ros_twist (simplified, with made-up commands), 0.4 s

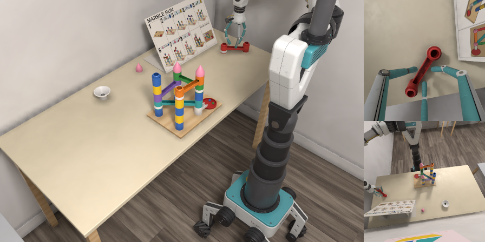R 569 -507 807, 0 1 -100, 73 -69 0, 44, tips 0 -28 199, 24 14 199, -24 15 199. Base. Camera -316 945 1873, 47 -52 -71, -75 -67 0

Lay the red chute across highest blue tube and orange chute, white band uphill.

twist: {linear: {x: -0.002, y: 0.000, z: -0.028}, angular: {x: 0.00, y: 0.00, z: 0.00}}
gripper: {position: 0.020}
thumb: {thumb_x: 0.000, thumb_y: 0.034, thumb_z: 0.000}
index: {index_x: -0.026, index_y: -0.017, index_z: 0.000}
middle: {middle_x: 0.024, middle_y: -0.016, middle_z: 0.000}
cmd_vel: {linear: {x: 0.000, y: 0.000}, angular: {z: 0.000}}
